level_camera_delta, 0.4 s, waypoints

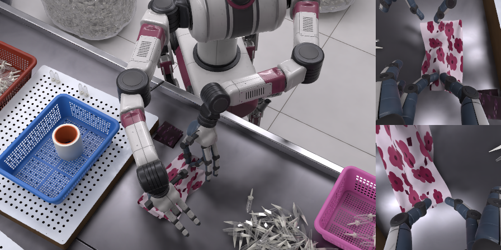R -64 1595 817, 15 98 11, 70 -2 -71, 26, tips 0 -23 145, 23 101 131, 0 21 147, -23 100 132. L 6 1576 966, -29 87 -39, -79 1 61, 0, tips 0 11 145, 23 -78 145, 0 -6 146, -23 -78 145. Camera 1647, 0 82 57, 100 0 0

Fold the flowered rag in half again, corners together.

R503502496500494501501t500501500i500502498m500501500r500504496 L500500500t500487494i500500500m500519490r500500500
